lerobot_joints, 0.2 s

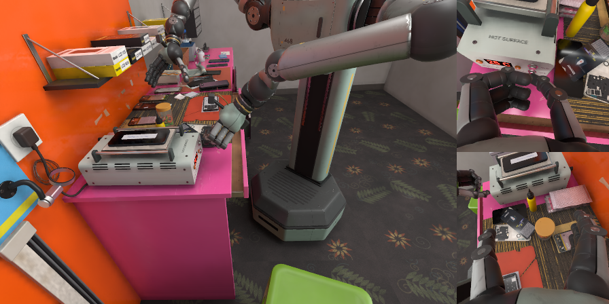R joints -1 127 -24 128 2 12 -164, 518 -328 183, 59 47 -65, 57 -82 -7, 126, tips 0 -75 145, 23 74 147, 0 74 147, -23 74 147. L joints 95 32 -109 114 -33 -29 -152, 584 -30 68, 54 -48 -69, -66 -75 0, 0, tips 0 0 146, 23 -11 108, 0 -11 108, -23 -11 108. Torso joints 604. Camera 931 456 452, -53 -60 -59, -72 69 -6
{"right_j1.pos": -1.0, "right_j2.pos": 127.4, "right_j3.pos": -23.7, "right_j4.pos": 128.1, "right_j5.pos": 2.2, "right_j6.pos": 11.6, "right_j7.pos": -164.4, "right_grip.pos": 100, "right_thumb_x.pos": 0.0, "right_thumb_y.pos": -75.3, "right_thumb_z.pos": 145.1, "right_index_x.pos": 23.0, "right_index_y.pos": 73.6, "right_index_z.pos": 146.7, "right_middle_x.pos": 0.0, "right_middle_y.pos": 73.6, "right_middle_z.pos": 146.7, "right_ring_x.pos": -23.0, "right_ring_y.pos": 73.6, "right_ring_z.pos": 146.7, "left_j1.pos": 95.2, "left_j2.pos": 31.8, "left_j3.pos": -109.3, "left_j4.pos": 114.0, "left_j5.pos": -33.2, "left_j6.pos": -29.5, "left_j7.pos": -152.4, "left_grip.pos": 0, "left_thumb_x.pos": 0.0, "left_thumb_y.pos": 0.3, "left_thumb_z.pos": 145.8, "left_index_x.pos": 23.0, "left_index_y.pos": -11.0, "left_index_z.pos": 108.4, "left_middle_x.pos": 0.0, "left_middle_y.pos": -11.3, "left_middle_z.pos": 108.4, "left_ring_x.pos": -23.0, "left_ring_y.pos": -11.0, "left_ring_z.pos": 108.4, "t1.pos": 604.1}

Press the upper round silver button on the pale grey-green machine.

{"right_j1.pos": -0.9, "right_j2.pos": 127.5, "right_j3.pos": -23.8, "right_j4.pos": 128.3, "right_j5.pos": 2.1, "right_j6.pos": 11.5, "right_j7.pos": -164.4, "right_grip.pos": 100, "right_thumb_x.pos": 0.0, "right_thumb_y.pos": -75.3, "right_thumb_z.pos": 145.1, "right_index_x.pos": 23.0, "right_index_y.pos": 73.6, "right_index_z.pos": 146.8, "right_middle_x.pos": 0.0, "right_middle_y.pos": 73.6, "right_middle_z.pos": 146.8, "right_ring_x.pos": -23.0, "right_ring_y.pos": 73.6, "right_ring_z.pos": 146.8, "left_j1.pos": 96.4, "left_j2.pos": 37.6, "left_j3.pos": -109.6, "left_j4.pos": 121.1, "left_j5.pos": -33.3, "left_j6.pos": -31.2, "left_j7.pos": -152.6, "left_grip.pos": 0, "left_thumb_x.pos": 0.0, "left_thumb_y.pos": 0.8, "left_thumb_z.pos": 145.2, "left_index_x.pos": 23.0, "left_index_y.pos": -11.1, "left_index_z.pos": 108.3, "left_middle_x.pos": 0.0, "left_middle_y.pos": -11.2, "left_middle_z.pos": 108.9, "left_ring_x.pos": -23.0, "left_ring_y.pos": -11.1, "left_ring_z.pos": 108.3, "t1.pos": 604.1}
